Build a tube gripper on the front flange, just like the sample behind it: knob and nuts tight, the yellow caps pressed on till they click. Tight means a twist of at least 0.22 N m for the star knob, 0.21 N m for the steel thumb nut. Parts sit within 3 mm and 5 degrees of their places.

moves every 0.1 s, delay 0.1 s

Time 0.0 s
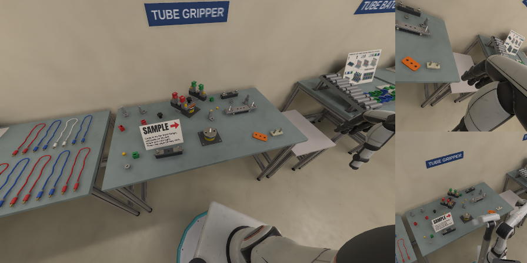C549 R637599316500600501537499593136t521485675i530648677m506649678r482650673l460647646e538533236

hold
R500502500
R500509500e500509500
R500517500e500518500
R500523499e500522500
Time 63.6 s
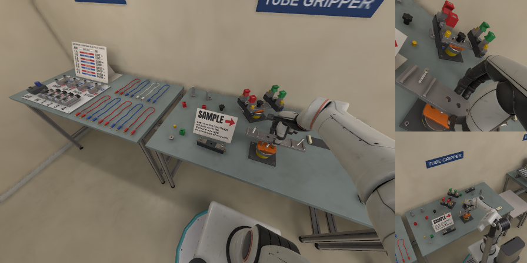C549 R593625345502600500537500593044t521533676i533598678m509598678r486561580l469559572e540534224

R498508500
R500503501
hold
hold
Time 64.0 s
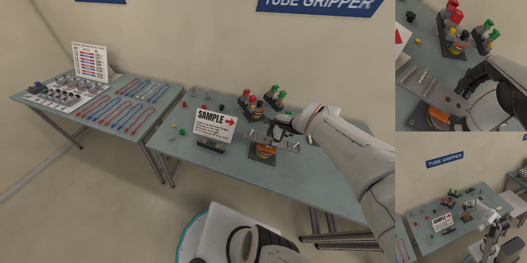C549 R591629345500600499537500593044t521533676i533598678m509598678r486561580l469559572e540534225

hold
hold
hold
R501498499
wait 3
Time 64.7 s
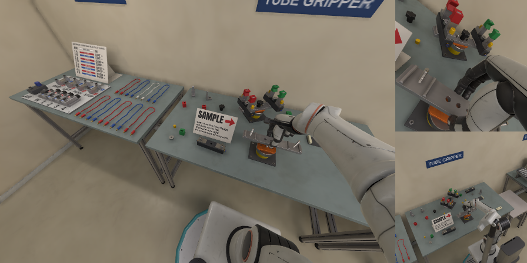C549 R591629345500600500537500593044t521533676i533598678m509598678r486561580l469559572e540534225

R501499500
R501501500500499500500
R501502500
R500502500
R501503500499500501500
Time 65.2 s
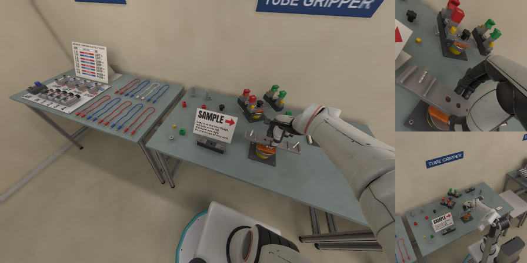C549 R592631345500600499536500593044t521533676i533598678m509598678r486561580l469559572e541533225

R501504499
R501504499500500500500
R500503499
R500505499
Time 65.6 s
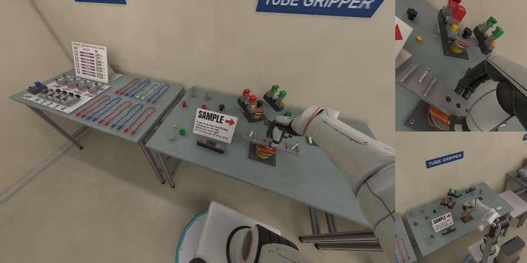C549 R592633345500600499536501593044t521533676i533598678m509598678r486561580l469559572e541533227

R500504499i499485497m499485495
R500503500
R500503500
R501503499
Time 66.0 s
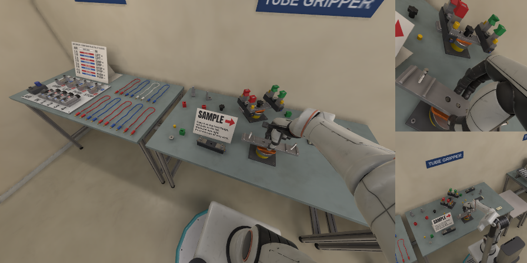C549 R592636345500600499536501593044t521533676i534598678m509598678r486561580l469559572e542533228

R501503499
R501504499
R501504499
R501504499
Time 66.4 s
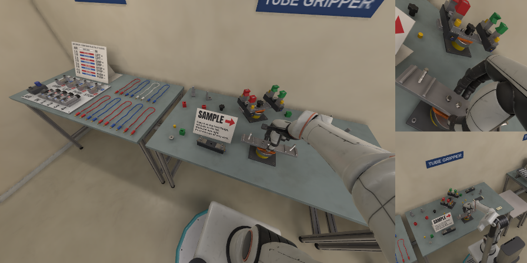C549 R592638345500600499536501593044t522533676i534598678m509598678r486561580l469559572e542533229

R501504499
R500503499
R500505499
R501498499
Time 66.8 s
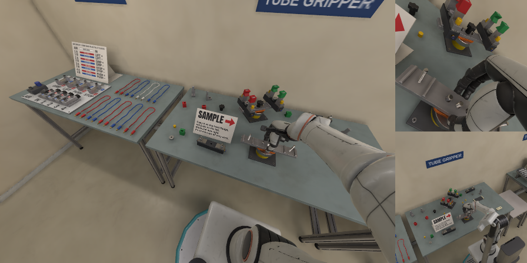C549 R592640345500600499536501593044t522532676i534597678m509597678r486561580l469559572e543533230

Rt503528492i498485496m499486495
R500498499
hold
hold
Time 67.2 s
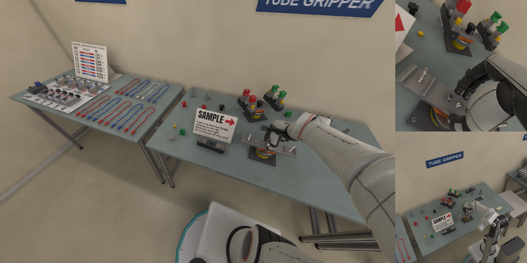C549 R592639345500600499536501593039t522535676i534595678m509595677r486561579l469559572e543533229

hold
R500498499500499500500
R500498499500498500500
hold
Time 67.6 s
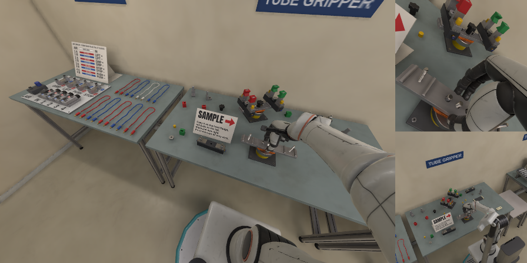C549 R592639345500600499535501594041t523533676i534596678m509596677r486561579l469559572e543533229

Rt501531492m499485496
hold
R500498499
R500500499t500524494i499487497m500488496
R500499499t500509498i500496499m500496498
R500498499t500501500i500501500m500501500
R500498499t500499500i500501500m500501500
Rt500499500i500501500m500501500
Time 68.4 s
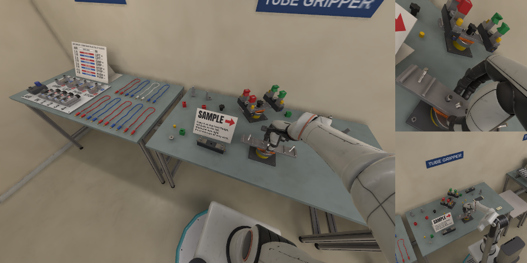C549 R592639345500600499534501594046t522531677i534598679m509598678r486561579l469559572e543533229

R500498499t500499500i500502500m500502500
R500497499t500496500i500506500m500506500r500499502l500499502
R500493499t499491499i499511499m500511499r500500505
R500488500i500511499m500511499r500499506l501498507
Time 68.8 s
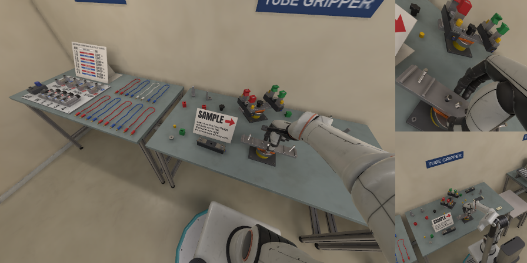C549 R592638345500600499534501594052t522528677i534602679m509602678r486561580l469559573e542533229

R500480501t499495500m500507500r500495507l501498505
R499473504i500502500r500497508l500499503
R496464510l501498504
R492459516r500500503
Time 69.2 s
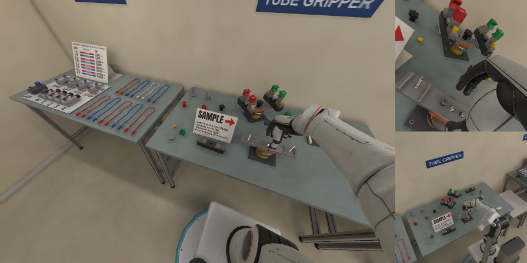C549 R591630346500600499534501594071t521520677i534612678m509612678r486557589l469556579e541533227

R486456527t500501500r500500502l501499503
R482457537500501500500l500500502
R479463545r500500501
R476470551500501501500l500501502
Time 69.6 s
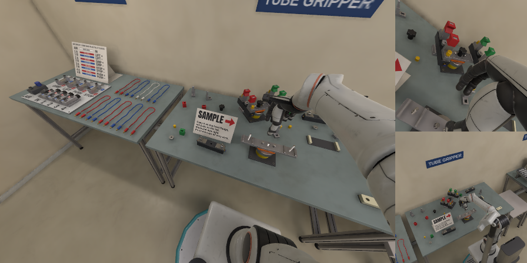C549 R587614355500600499534501594071t521520677i533612678m509613678r486557593l470555583e544533230

R474479554501501501500
R474487554501501500500
R472492555501501500500
R470497556502501501500
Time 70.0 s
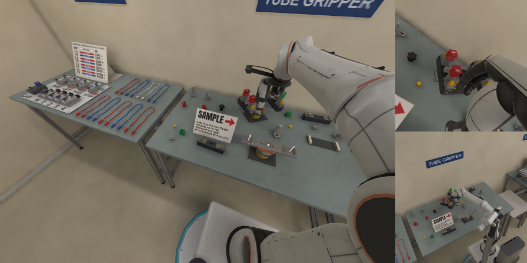C549 R576602378500600498536501593070t521521677i533612678m509613678r486557594l470555585e550532248

R470503556502501501500
R472508554502501500500
R474514553502501500500
R476518553503501501500
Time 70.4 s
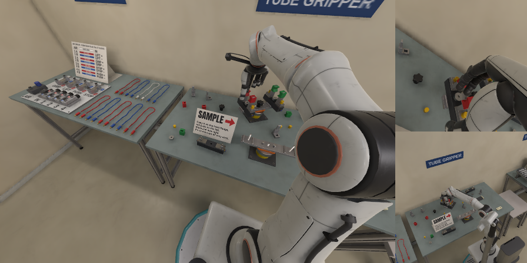C550 R561602405500600498539502592070t521521677i533612678m509613678r486557594l470556585e549537271

R478525551503501501500
R480531546502501500500
R483538538502501500500
R487542530
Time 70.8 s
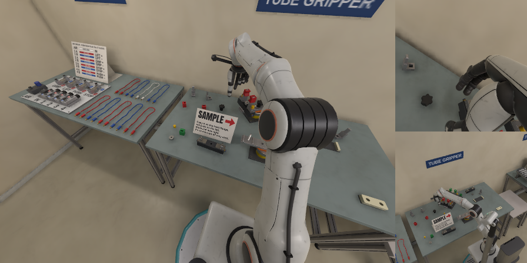C550 R551613428500600498541501591070t521521677i533612678m509613678r486557594l470556585e546550294

R491540520
R494536512
R498529505
R501525501
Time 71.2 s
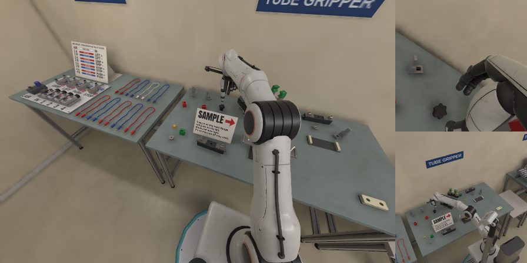C550 R546630438500600499541501591070t521521677i533612678m509613678r486557594l470556585e544559304

R502517500
R502511499501501500500
R501505499
hold
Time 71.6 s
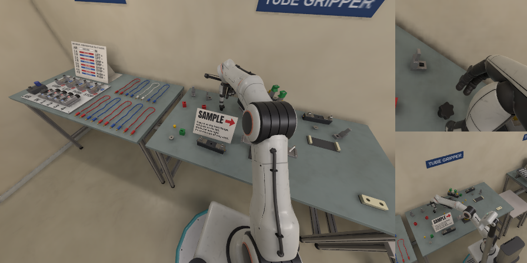C550 R546639439500600500541500591070t521521677i533612678m509613678r486557594l470556585e544560305

hold
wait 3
R501498498
hold
hold
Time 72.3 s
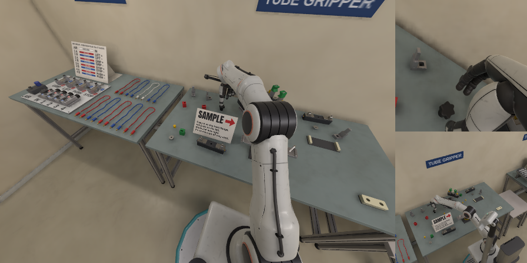C550 R546639439500600500542499591070t521521677i533612678m509613678r486557594l470556585e544560305

hold
Rt500499500i500502501m500498499
Rt500491501i498511502m499484493
Rt500479502i493521502m498463472
Rt501473500i491529498m499456447
Rt501475497i492518498m501470443
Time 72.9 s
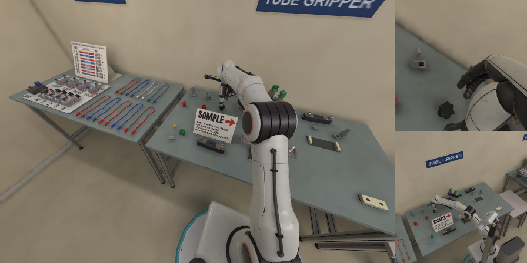C550 R546639439500600500542499591074t521515678i532620680m508600672r486557594l470556585e544560305

Rt500485497i494513497m502489462
Rm501497487
Ri499503499m500500494
hold
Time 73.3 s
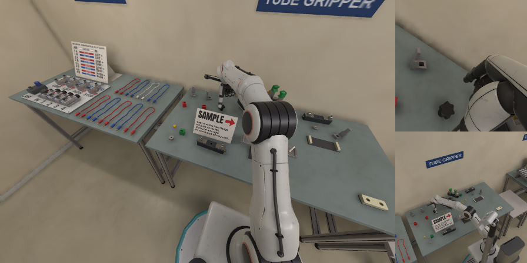C550 R546639439500600500542499591098t521485675i521647677m509561609r486557594l470556585e544560305

R501501499t500505501i500494501
R500506500t500511501i500488501
R500512500t500515501i500490501
R499517500t500512500i500490500
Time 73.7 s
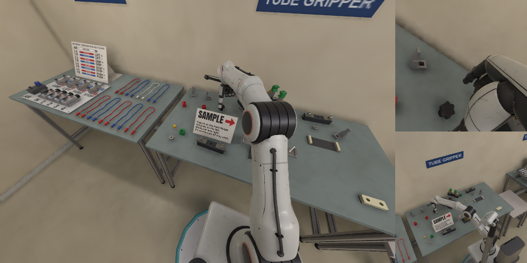C550 R546640439500600500542499591089t521491677i521640678m508562605r486557594l470556585e544560305

R499518500t500511500i500488500
R499516499t500512500i500487500
R500513498t500512500i500487500
R501508498t500511500i500487500
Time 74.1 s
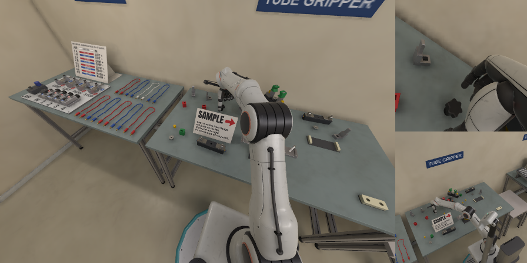C550 R545649440500600500542500591064t521507677i521625678m508562605r486557594l470556585e544562307

R501503499t500510500i500488500
Rt500510500i500495500
Rt500509500i500495500
Rt500499500
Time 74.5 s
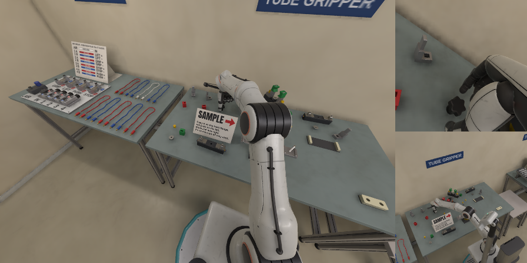C550 R545651440500600500542500591043t521521677i522610678m508562605r486557594l470556585e544562307

Rt501508499i501486499m500500497r500500498l500500498
Rt500500499i500499500m501500500r500500501l501500500
Rt500507500i500496500m500500499r500500499l501500499
Rt499502501i499498501m500500502r500500501l500500501
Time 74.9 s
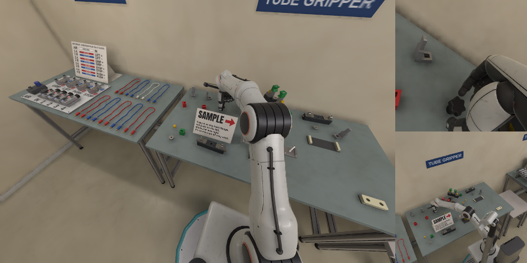C550 R545651440500600500542499591032t522528676i522602678m509562603r486557593l470556584e544562307

Rt499504500
Rt500505500i500495500
Rt500505500i500493500
Rt500504500i500493499
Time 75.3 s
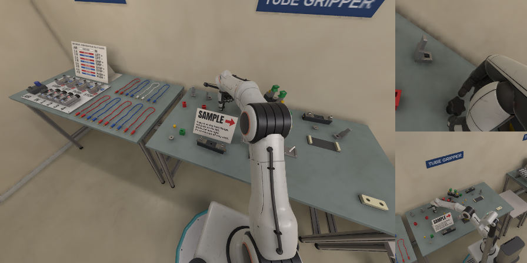C550 R545651440500600500542499591027t521532676i522600679m509561605r486557594l469556585e544562307

Rt500504500i500494500
Rt500504500i500494500
Rt500504500
Rt500502500i500497499
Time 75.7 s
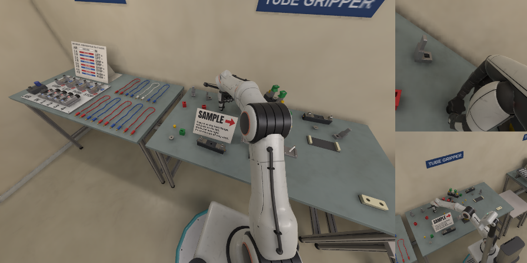C550 R545651440500600500542499591019t521537677i522592679m509561605r486557594l469556585e544562307

R500499498t501507498i501492497m500500498r500500498l501500498
Rt501513497i502487496m500499495r500500496l501501496
Rt501515496i502486496r500500496
Rt501516496i502486496m500500495r500500496l501501496
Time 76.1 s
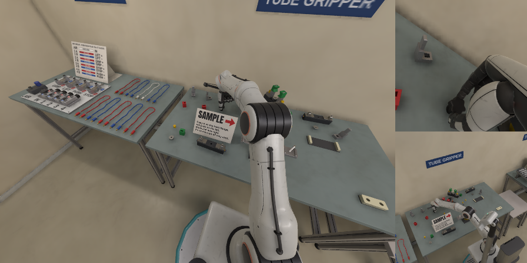C550 R545651439500600500542499591017t521537677i522590678m509561603r486557592l470556583e543562307

Rm500500495r500500496l501501497
Rr500500496l501501497
Rm500500496r500501496l500501497
R501496499m500500496r500501496l500500497
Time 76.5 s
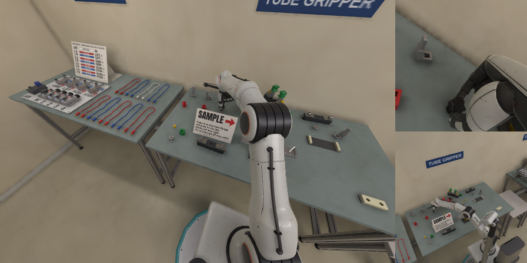C550 R545651439500600500542499591016t521538676i522590678m509561597r486557586l470557578e543562307

R500490500m500500496r499501496l500501497
R499482499m500501496r499501497l500501497
R499476498
R501468496m500502498r500502498l500501498
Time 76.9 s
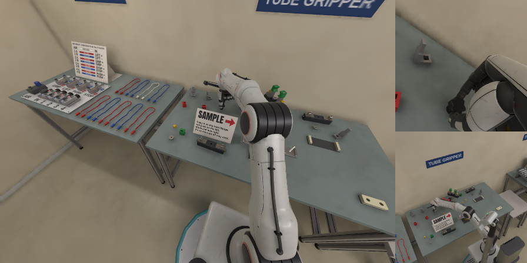C550 R545649440500600501542499591016t521538676i522590678m509561592r486558582l470558574e543561307

R504461493
R510459483500499501500
R517461470499497501500m500501499r499502499
R522466458499496500500
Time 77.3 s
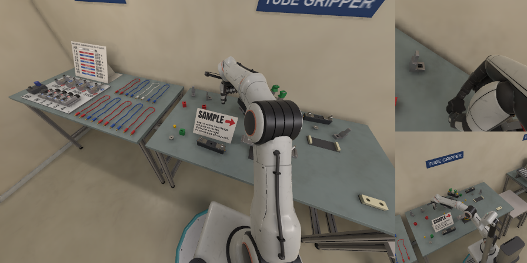C550 R547632436500600501541499591017t521538676i522590678m509563589r486560580l469560572e545556301

R524470450499496500500
R526474446499495500500
R525479446499495501500
R525484444498495501500
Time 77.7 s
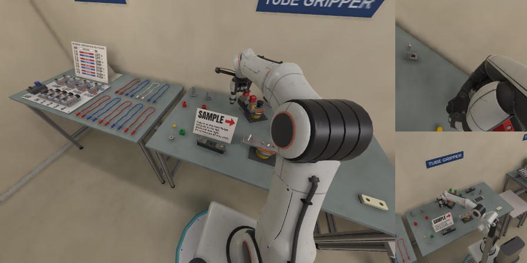C550 R555620419500600501536499593018t521538676i522590678m509564589r485561579l469560572e549541280

R527487441498495500500
R529489439498495500500
R530491441498495500500
R530495441497494500500
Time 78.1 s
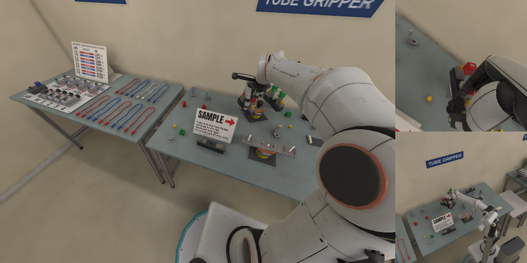C549 R568613391500600502528499596018t521538676i522590678m509564589r485561579l469560572e551533256

R528499440497494501500
R527504442498495501500
R526508446498495500500
R524511452497496500500
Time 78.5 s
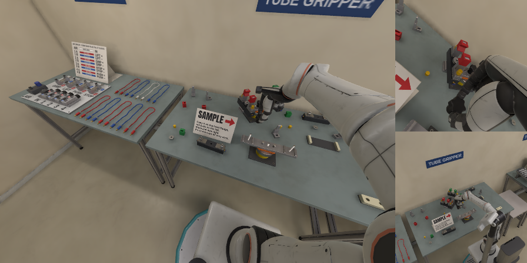C549 R581612366499600501519499598018t521538676i522590678m509564589r485561579l469560572e547532236

R521511460497497500500
R516513469498497500500
R510516479
R506516489498499500500
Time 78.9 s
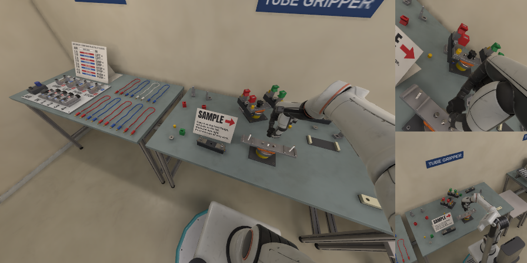C549 R589616350499600500514500599018t521538676i522590678m509564589r485561579l469560572e541533227

R503513495
R501509498
hold
hold
